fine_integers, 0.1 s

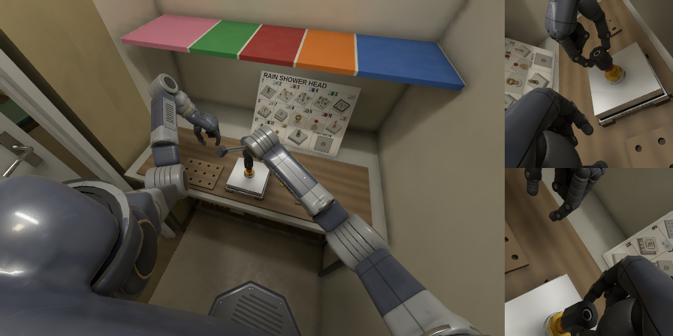R 513 219 144, 3 1 -100, 82 57 3, 15, tips 15 27 124, 15 69 125, 7 45 62, -10 43 56, -22 42 51. L 528 385 155, 0 0 -100, -31 95 0, 20, tips 15 -22 124, 15 -72 125, 6 -43 74, -10 -40 66, -21 -39 60. Camera 103 31 689, 56 23 -80, 39 -92 0
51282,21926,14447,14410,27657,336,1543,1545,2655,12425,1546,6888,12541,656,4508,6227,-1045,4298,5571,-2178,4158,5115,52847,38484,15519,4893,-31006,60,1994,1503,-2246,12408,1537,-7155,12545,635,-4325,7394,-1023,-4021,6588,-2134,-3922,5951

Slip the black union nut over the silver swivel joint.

51332,21995,14244,14411,27668,334,12,1655,3742,12152,1710,5859,12306,659,4428,6281,-1068,4328,5521,-2107,4066,5203,52845,38467,15538,4893,-31007,57,1966,1525,-2171,12409,1531,-7134,12541,632,-4336,7416,-1030,-4035,6659,-2112,-3920,5927
